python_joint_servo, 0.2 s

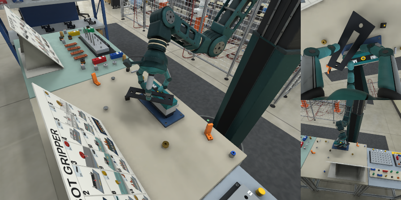R joints -16 21 102 32 -92 136, 510 187 155, 7 4 -100, -34 -94 -6, 58, tips 0 -41 150, 31 18 149, -31 18 149. Torso joints 737. Base. Camera 596 658 551, -13 -72 -68, -99 14 4
arm.servo_j([-0.279, 0.373, 1.787, 0.564, -1.602, 2.366])
arm.gripper.move(0.058)
arm.move_thumb(0.000, -0.041, 0.150)
arm.move_index(0.031, 0.018, 0.149)
arm.move_middle(-0.031, 0.018, 0.149)
torso.move(0.737)
base.move(0.000, 0.000, 0.000)

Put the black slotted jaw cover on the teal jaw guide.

arm.servo_j([-0.286, 0.352, 1.820, 0.441, -1.550, 2.550])
arm.gripper.move(0.042)
arm.move_thumb(0.000, -0.032, 0.147)
arm.move_index(0.031, 0.012, 0.149)
arm.move_middle(-0.031, 0.012, 0.148)
